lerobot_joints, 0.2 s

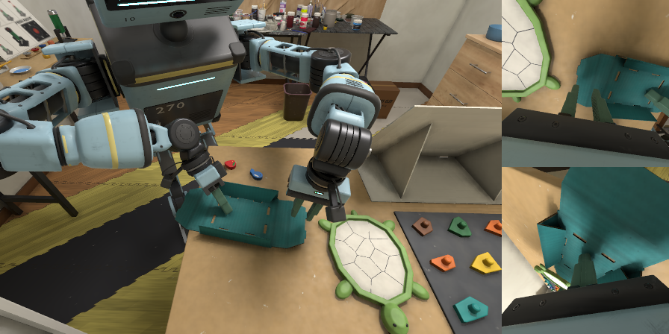R joints 136 29 -108 124 -127 65 18, 508 -39 817, 55 24 -80, -83 8 -55, 0. L joints 132 15 -96 61 106 -90 4, 629 97 857, -9 -9 -99, -66 -74 13, 25. Torso joints 281. Base. Camera 830 -160 1300, -61 36 -70, 49 87 2
{"right_j1.pos": 136.1, "right_j2.pos": 28.5, "right_j3.pos": -108.2, "right_j4.pos": 124.3, "right_j5.pos": -127.0, "right_j6.pos": 65.4, "right_j7.pos": 18.2, "right_grip.pos": 0, "left_j1.pos": 132.5, "left_j2.pos": 15.4, "left_j3.pos": -96.0, "left_j4.pos": 60.8, "left_j5.pos": 105.7, "left_j6.pos": -90.2, "left_j7.pos": 3.5, "left_grip.pos": 23, "t1.pos": 281.3, "forward.pos": 0.0, "left.pos": 0.0, "turn_left.pos": 0.0}

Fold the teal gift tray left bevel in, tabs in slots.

{"right_j1.pos": 135.3, "right_j2.pos": 28.3, "right_j3.pos": -108.7, "right_j4.pos": 123.6, "right_j5.pos": -127.0, "right_j6.pos": 64.8, "right_j7.pos": 17.9, "right_grip.pos": 0, "left_j1.pos": 130.2, "left_j2.pos": 15.3, "left_j3.pos": -95.1, "left_j4.pos": 58.7, "left_j5.pos": 106.5, "left_j6.pos": -89.7, "left_j7.pos": 1.5, "left_grip.pos": 42, "t1.pos": 281.0, "forward.pos": 0.0, "left.pos": 0.0, "turn_left.pos": 0.0}
